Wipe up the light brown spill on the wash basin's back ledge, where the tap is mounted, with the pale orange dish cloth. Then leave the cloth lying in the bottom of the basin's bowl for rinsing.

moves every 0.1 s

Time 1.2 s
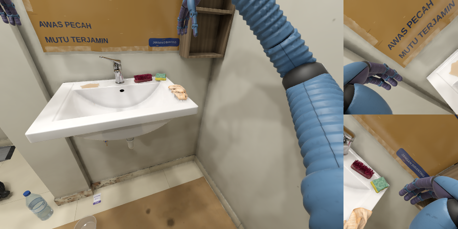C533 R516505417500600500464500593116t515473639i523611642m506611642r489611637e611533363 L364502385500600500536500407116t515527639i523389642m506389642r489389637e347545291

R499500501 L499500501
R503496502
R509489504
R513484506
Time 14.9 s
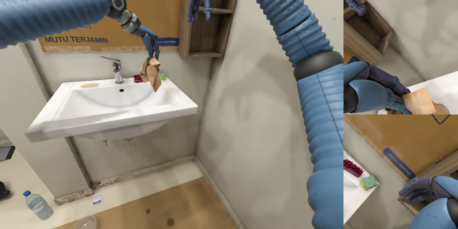C533 R527492422500600500464500593116t515473639i523611642m506611642r489612637e614524359 L477535408516598509436517425000t511465643i524457643m509452645r490458638e369519304

L452498488501491496500e464499471
L448500487500490496500
L447497487500489496500
L448496487501489496500e465502465
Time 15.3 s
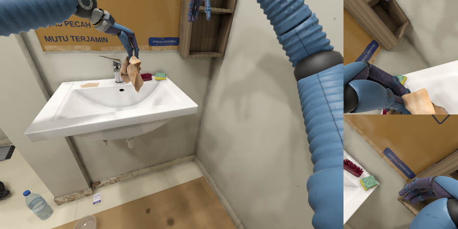C533 R527492422500600500464500593116t515473639i523611642m506611642r489612637e614524359 L457533402520597513449522417000t510465643i524457643m509452645r490458638e353519290

L448498486501490496500e467502464
R499500500 L448498487500490496500e469504464
L447499489500489496500e472506466
L446498492501488496500e474505466
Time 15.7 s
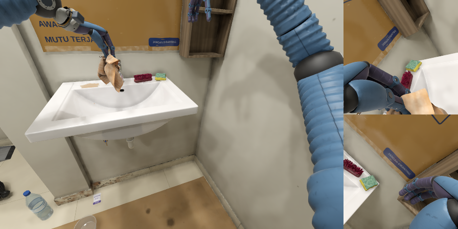C533 R527492422500600500464500593116t515473639i523611642m506611642r489612637e614524359 L435532397524595518465526410000t510465643i524457643m510451645r490458638e339522275

L446499496501488495500e477506468
L446499502501488495500e482507474
L447501511501488496500e487507481
L449500519501488496500e492505488
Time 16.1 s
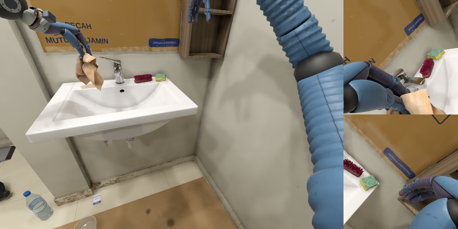C533 R527492422500600500464500593116t515473639i523611642m506611642r489612637e615524360 L412532398526593524483529406000t510465643i524457643m510451645r490458638e331525264

L454500526501488495500e497503496
L457502532501488495500e501504504
L461501536501488496500e505502510
L464503539501488496500e508502514
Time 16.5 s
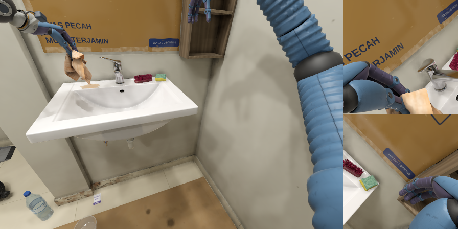C533 R527492422500600500464500593116t515473639i523611642m506611642r489612637e614524359 L394532411529591530502531405000t510465643i524458643m510451645r490458638e332527266

L466507540502488496500e509503517
L467512538502488496500e508505516
L473521531502491497500e505508512
L480536524501494499500e502515508
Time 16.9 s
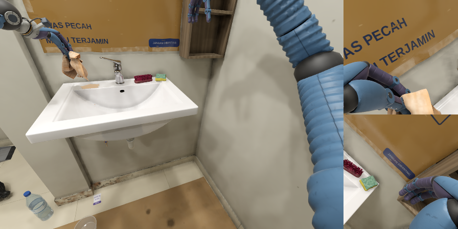C533 R527492422500600500464500593116t515473639i523611642m506611642r489612637e615524359 L380537427529589536519532407000t510465643i524458643m510451646r490458638e335529272

L488543515e498518504
Re499500500 L496542507e496517500
L500535502e495513497
L499539500500499500500e495519498
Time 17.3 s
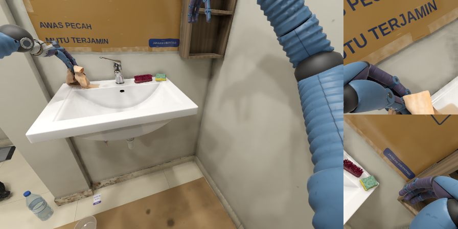C533 R528493422500600500464500593116t515473639i523611642m506611642r489612637e615524359 L378555430528589537521532408000t509465643i524458643m510451646r490458638e334536273

L499523502e496509496
L500523500e497508497
L500520500e498508499
L500514501e499506500
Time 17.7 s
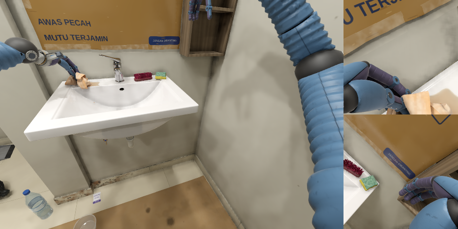C533 R528491421500600500464500593116t515473639i523611642m506611642r489612637e614523359 L378564430528588538522532408000t509465643i524458643m510451646r490458638e333540272

L499507501e500502501
L499505501
hold
hold
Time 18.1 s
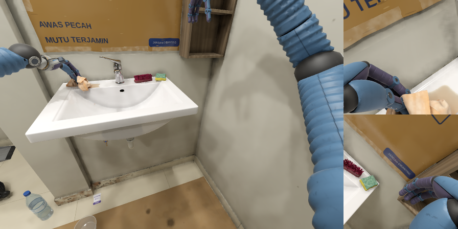C533 R527492422500600500464500593116t515473639i523611642m506611642r489612637e615524359 L378567431528588538522532408000t509465643i524458643m510451646r490458638e332541272

hold
L500500500
L506501500
L512502499
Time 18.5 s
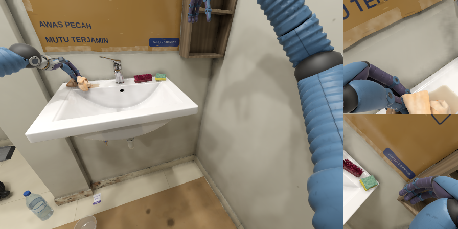C533 R527492422500600500464500593116t515473639i523611642m506611642r489612637e615524359 L379567430528588538522533408000t509465643i524458643m510451646r490458638e333541272

L517503499
L519503499
L521502501
L521502503
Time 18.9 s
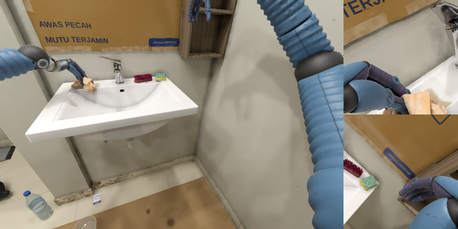C533 R527492422500600500464500593116t515473639i523611642m506611642r489612637e615524359 L387567430528588538522532408000t509465643i524458643m510451646r490458638e334541274

L520502506
L519502507
L519502508
L519502509
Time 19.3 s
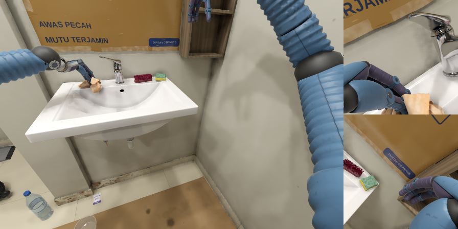C533 R527492422500600500464500593116t515473639i523611642m506611642r489612637e615524359 L396568432528588538522532408000t509465643i524458643m510451646r490458638e337542279

L519502509
L519501509
L517501510
L515502513
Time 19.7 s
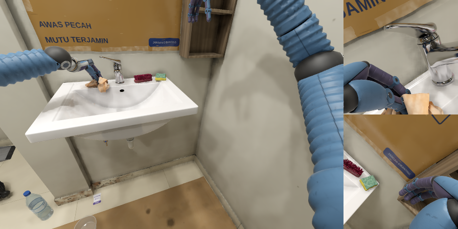C533 R527492422500600500464500593116t515473639i523611642m506611642r489612637e615524359 L405568436528588538522532408000t509465643i524458643m510451646r490458638e341542284

L507502517
L497502519
L489502518
L484502514
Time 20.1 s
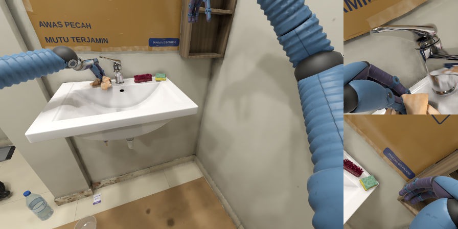C533 R527492422500600500464500593116t515473639i523611642m506611642r489612637e614524359 L405569443528589537522532408000t509465643i524458643m510451646r490458638e345543290

L481502505
L479501497
L478501494
L478501493
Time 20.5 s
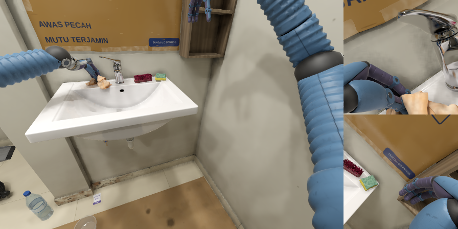C533 R527492422500600500464500593116t515473639i523611642m506611642r489612637e614524359 L397569443528588538522532408000t509465643i524458643m510451646r490458638e343545288

L478502493
L479502493
L479502493
L478502493
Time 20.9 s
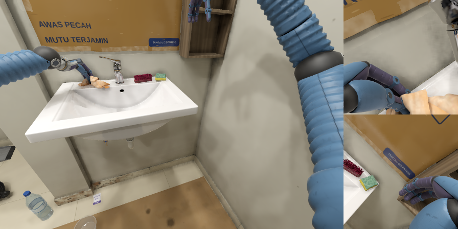C533 R527492422500600500464500593116t515473639i523611642m506611642r489612637e614524359 L388569440528588538522533408000t509465643i524458643m510451646r490458638e339546283

L479502493
L478502493
L479502493
L479502493
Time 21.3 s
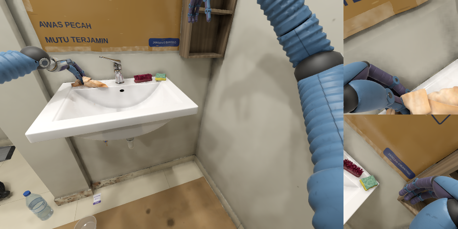C533 R527492422500600500464500593116t515473639i523611642m506611642r489612637e614524359 L380569436528588538522533408000t509465643i524458643m510451646r490458638e336548278

L481502494
L485502496
L491502498
hold
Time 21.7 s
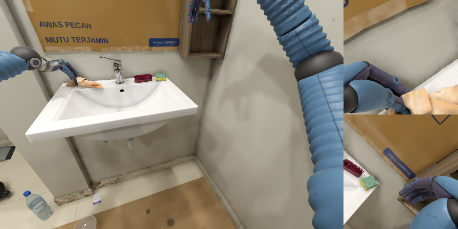C533 R527492422500600500464500593116t515473639i523611642m506611642r489612637e615524359 L374569434528588538522533408000t509465643i524458643m510451646r490458638e333549275

hold
hold
L500491498498499501500
L501481495497498502500
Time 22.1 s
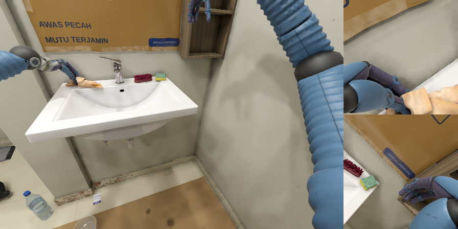C533 R527492422500600500464500593116t515473639i523611642m506611642r489612637e615524359 L374568434527589537522532408000t509465643i524458643m510451646r490457638e334548275

L504471490496497504500
L508467484494496505500e502471497
L513467475493495506500e500468492
L517473467493495507500e498470488
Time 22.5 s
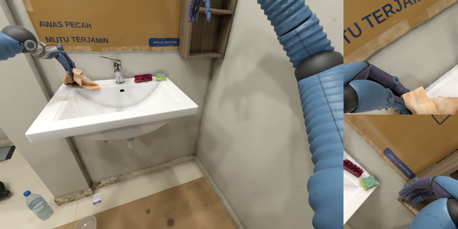C533 R528492422500600500464500593116t515473639i523611642m506611642r489612637e615524359 L377555426519593532526526407000t509465643i524458643m510451646r490457638e334538273

L520482461493495507500
L522490459492495507500
L521493460492495506500e497482487
L521494462493496505500e498481488
